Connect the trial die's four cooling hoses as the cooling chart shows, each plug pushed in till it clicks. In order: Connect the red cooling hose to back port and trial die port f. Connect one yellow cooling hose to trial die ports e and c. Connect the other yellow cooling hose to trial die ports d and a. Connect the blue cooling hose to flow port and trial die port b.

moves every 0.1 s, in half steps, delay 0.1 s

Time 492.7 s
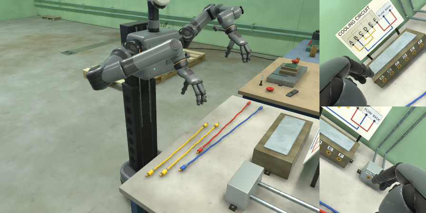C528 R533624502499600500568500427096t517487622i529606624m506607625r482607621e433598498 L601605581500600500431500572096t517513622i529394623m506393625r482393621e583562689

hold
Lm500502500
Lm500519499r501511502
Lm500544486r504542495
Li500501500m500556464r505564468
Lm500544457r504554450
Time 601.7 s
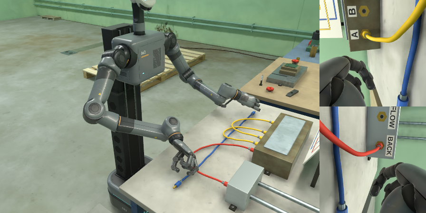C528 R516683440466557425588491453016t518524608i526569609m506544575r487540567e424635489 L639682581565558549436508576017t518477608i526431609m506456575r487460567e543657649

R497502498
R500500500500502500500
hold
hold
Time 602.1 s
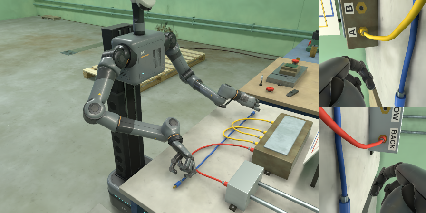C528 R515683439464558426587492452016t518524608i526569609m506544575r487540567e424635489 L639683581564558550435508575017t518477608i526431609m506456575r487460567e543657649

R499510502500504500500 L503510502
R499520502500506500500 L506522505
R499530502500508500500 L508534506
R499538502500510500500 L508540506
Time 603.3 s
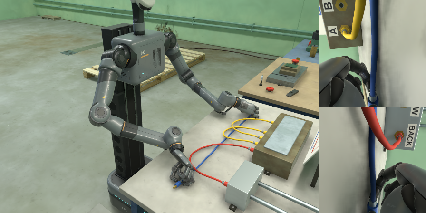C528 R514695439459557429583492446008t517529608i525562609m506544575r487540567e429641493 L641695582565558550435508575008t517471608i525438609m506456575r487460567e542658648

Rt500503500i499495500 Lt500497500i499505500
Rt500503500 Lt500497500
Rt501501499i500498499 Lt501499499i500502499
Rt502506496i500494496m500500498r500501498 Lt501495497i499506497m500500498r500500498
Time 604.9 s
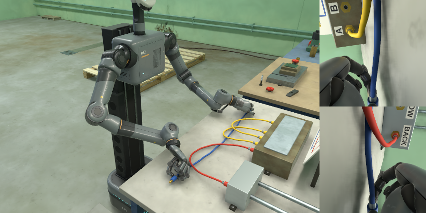C528 R507691446458553426584492446005t517530608i525558609m506544565r487541558e421638493 L632691588567554552435509575005t517470608i525441609m506456565r487459557e535659657

R432496553497502500500t501510496i499491495r500501499e444484512 L434496555t502490496i499509495
R431498552t501511495i499490494 L434496555t502489495i499510494r500499499
R443498546499498502500t502512495i499489493r500501500 L443496546501502498500t503487494i499511493
R460496535500494503500t503513494i499487492 L458494533503506500500t503486493i499513492e474480549
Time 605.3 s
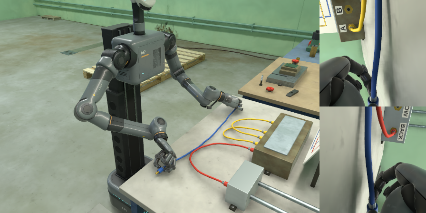C528 R493690458458552426584491446005t516530608i525558609m506545563r486542556e409634496 L618690599567553551435509576005t516470608i525442609m506455563r486458557e524657671

R485494516502486501500t504514494 L483494512503512500500
R514492496499478502500t503510496i499490494 L509494489501520498500t503487494i499512493
R536490480499472502500t503506497i500494496 L528490471500528500500t503492496i499508495
R552486470499466502500 L539488460502532501500t503494497i499506496
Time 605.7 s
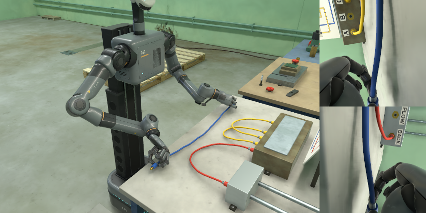C528 R492688460467551420590492458005t516530608i525558609m506545563r486543556e405628494 L616688600574552543445508583005t516470608i525442609m506455563r486457556e526652676

R559484468499464502500t503508496i499492495 L543484452501534498500t503493497i499507496
R561480472497464500500t502509496i499491495 L541482448501534498500t503491496i499508495
R563480476497464500500t502511495i499490494e516472477 L537482447501534498500t503489496i499509495
R566480478497464500500t503512495i499489493e519474476 L535482446501534496500t503488495i499511494
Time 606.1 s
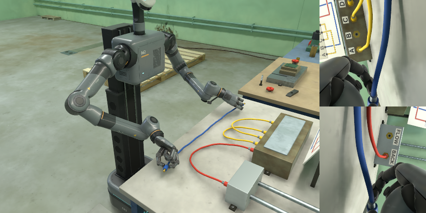C528 R506685453489549414598493484005t516530608i525558609m506545563r486543556e408623489 L625685588583551524468507594005t516470608i525442609m506455563r486457556e537648676

R566482481496464499500t503514494i499488492 L531486445501534496500t503487494i499512493
R566486484496464499500t504514494i499487492 L526486444498534496500t504486493i499513491
R570488486496464499500 L523486442498534496500
R571490490497464498500 L520488439500534497500
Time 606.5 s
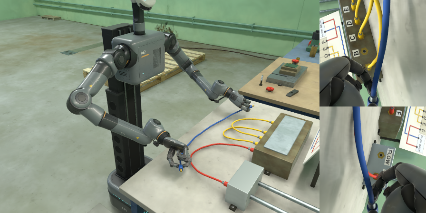C528 R521681449512546412599493510005t516530608i525558609m506545563r486543556e413621486 L632681575588547502493508599005t516470608i525442609m506455563r486457556e546645673

R572492493500464497500 L517490440500534497500i499513492
R572494496501462498500 L513494439498536499500
R571498500503464500500 L510496442499534502500
R566498504503468500500 L507498447499530502500
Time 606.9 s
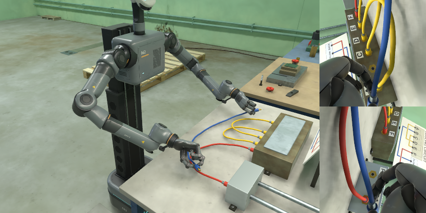C528 R538680448536545418593493537005t516530608i525558609m506545563r486543556e419625485 L636679561587546480519508598005t516470608i525442609m506455563r486457556e555641667

R566496507503468500500 L504498447499528502500
R563500507503468502500e543614568 L501500444500530503500
R560506504505468504500 L498502442500532503500
R565500511504468501500 L496502443500532503500
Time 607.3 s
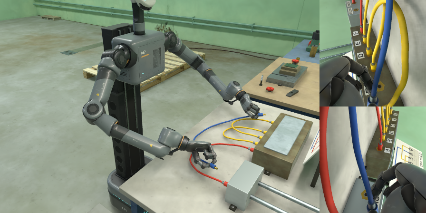C528 R553680449554547430581493558005t516530608i525558609m506545563r486543556e429644496 L636679548579546461540508591005t516470608i525442609m506455563r486457556e563637659

R558500513503472500500 L495504448501528506500
R543500511503478500500 L496502463500520503500
R525500507503486500500t503510496i499490494 L495500478499512502500t504487495i499512493
R510498503t503506497i499494496 L496498489500506500500t504489495i499510493
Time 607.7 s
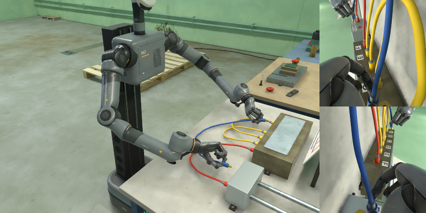C528 R564681452566549443569491572005t516530608i525558609m506545563r486543556e440647497 L635680538570548447556509582005t516470608i525442609m506455563r486457556e568634651

L498496499502502501500t503493497i499507496
hold
L500500500
hold
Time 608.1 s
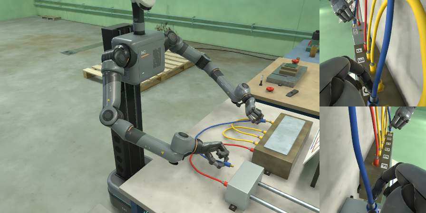C528 R565681452567549444568491573005t517530608i525558609m506545563r486543556e441647497 L635679537569549446557509582005t517470608i525442609m506455563r486457556e568634651

hold
R502500501502496504500 L501500498502504501500
R506500499502492507500 L502502497505508504500
R507504495505488509500t502508497i500493496 L505506494507512508500
